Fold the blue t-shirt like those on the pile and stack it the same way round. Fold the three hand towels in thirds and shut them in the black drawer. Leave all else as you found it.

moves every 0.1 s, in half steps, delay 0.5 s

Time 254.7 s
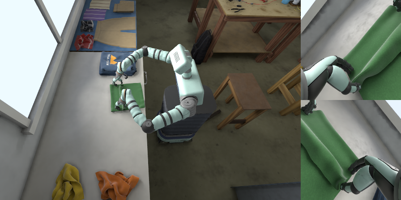C558 R446775463524597508408525468038t513513604i518565605m503564605e503730526 L459774404524597504595475519039t512486604i518435605m503435605e513726344

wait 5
R502496498
hold
hold
hold
R506476499 L506476499
R510456499 L510456499
R516452502500502502500 L516454502500500502500
R524460504499504504500 L522462503499500504500
R538466502499506508500 L535468507499500508500
R552470502497506510500 L547470509499500510500
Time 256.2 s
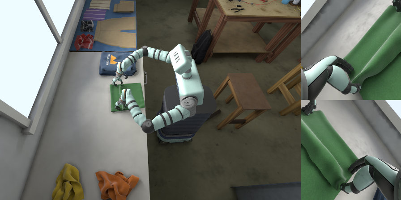C558 R446775463524597508408525468038t513514605i518565605m503564605e503730526 L459774404524597504595475519039t512487604i518435605m503436605e513726344

R564474505497508510500 L559474511499500510500
R571478511499508510500 L567480512499500510500
R573484509499508510500 L569486512498502512500
R570492506497506510500 L569492512498500512500
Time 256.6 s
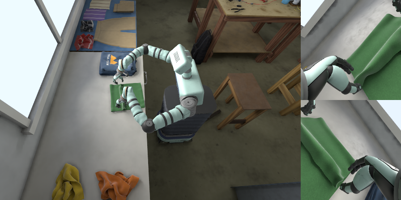C558 R449766463522597507407523470038t513514605i518565605m503564605e504725528 L462766404523597504596477518039t512487604i518435605m503436605e514721342

R566500506497504510500 L565498512497500510500
R562502507497502510500 L561502513497500510500
R557504509499500510500 L557504512499500510500
R554508506499500510500 L555508510499500510500e494496511
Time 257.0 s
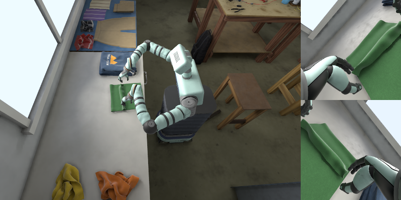C558 R464761465513599504404513475038t513514605i518565605m503564605e510720539 L475761407513599503597487518039t512487604i518435605m503436605e516714338

R550510505497500510500 L549510507497500510500e491498519
R546510505497500508500 L543512508497500508500e487500516
R528506504 L527508506499500504500
hold
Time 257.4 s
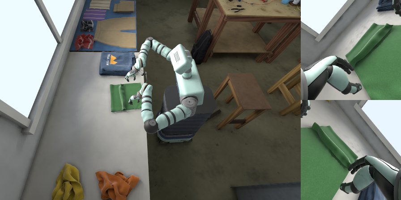C558 R476761466505600501403505478038t513514605i518565605m503564605e514718543 L487761409505600501598495518039t512487604i518435605m503436605e517711338

hold
hold
R485498490 L484496502
R469498479502498500500 L463496505500502498500
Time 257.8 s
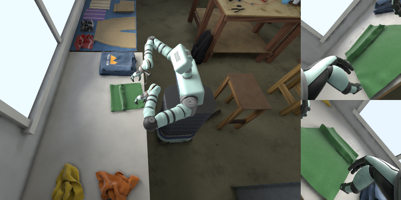C558 R486763467497600499403497478038t513514605i518565605m503564605e518719548 L497764411497600500598503518039t512487604i518435605m503436605e515710342

R459500478 L451496505
R455498477500498500500 L447494502500502500500
R453496479 L447494502500504500500
R451496479500498500500 L447496502
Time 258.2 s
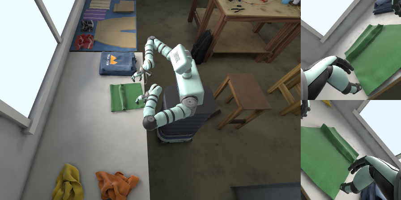C558 R487764468497600499403497478038t513514605i518565605m503564605e518719548 L498764411496600500598503518038t512487604i518435605m503436605e514709342

R449498478 L443496502500502500500
R449498476500500500500 L439498501500504500500
R447498476500498500500 L441498499
R445500478500498500500 L442496497502502500500
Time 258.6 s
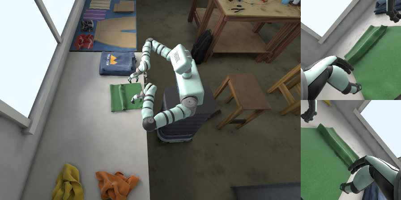C558 R478764463498600500403498477038t513514605i518565605m503564605e514721543 L488763412498600500598502517038t512487604i518435605m503436605e514713342

R444500480500498500500 L444494498502502500500
R444498482500498500500 L446496496500504500500
R442500483 L446498496
R442506485 L444502494
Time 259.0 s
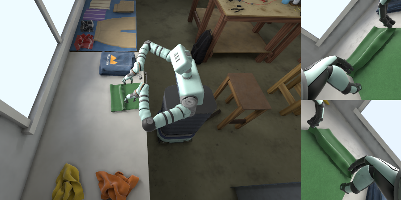C558 R467764458499600500403499476038t513514605i518565605m503564605e509724536 L475763413500600499599501515038t512487604i518435605m503436605e513717343

R442512485 L444510494
R445518486500500502500 L449520492
R461522490 L465526493
R479526495 L481528495
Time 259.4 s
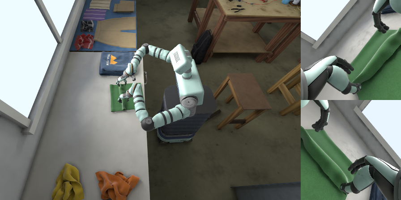C558 R454765454501600501403501474038t513514605i518565605m503564605e504726529 L462763412501600500599499512038t512487604i518435605m503436605e512720345

R490532497 L496534499
R498534500 L502536502
R502522500 L504522503500500500500
L504506501
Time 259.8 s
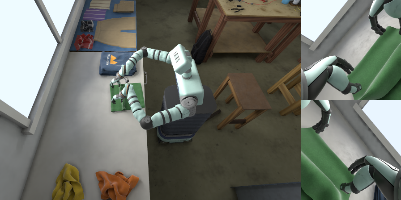C558 R440768451501600501403501474038t513514605i518565605m503564605e501729521 L450766411501600500599499512038t512487604i518435605m503436605e510724349

hold
Rm500501500
hold
hold
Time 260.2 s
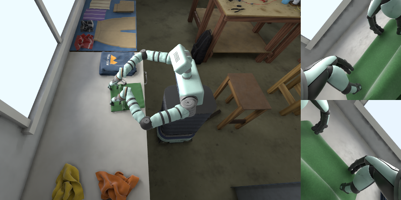C558 R437776450500600501403501474038t513514605i518565605m503564605e501733518 L447774411500600500599500512038t512487604i518435605m503436605e510729350

L500496500
Rm500501500 L500496502
hold
L502496500
Rm500501500
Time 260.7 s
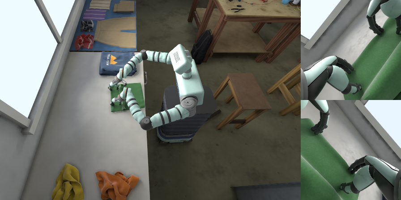C558 R437777450500600501403500474038t513514605i518564605m503564605e501734518 L447775411501600500599499512038t512487604i518435605m503436605e510729350

hold
R508498501 L508496501
R518498505m500501500 L516498502
R525496508 L524498504
R529496508 L526498502502500500500
R531496507m500499500 L528498502
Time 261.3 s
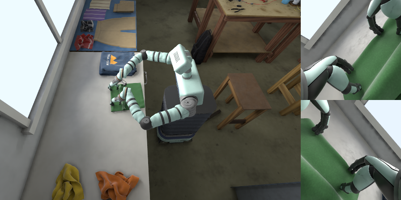C558 R437777450500600501403500474038t513514605i518564605m503564605e501734518 L447775411501600500599499512038t512487604i518435605m503436605e510729350

R533498507 L528500504
R536498505 L529500506
R535496507498500498500 L529498506
R535496507 L531498507
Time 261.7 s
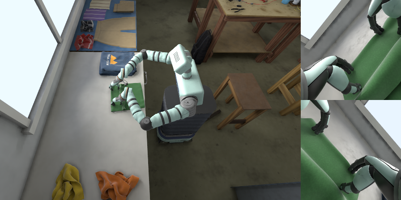C558 R440777451500600501403500474039t513514605i518564605m503565605e502734521 L449775411501600500599499512038t512487604i518435605m503436605e511729349

R535496507 L534498505
R537498508 L536498505
R539498508 L536498505
R540498506 L537498508
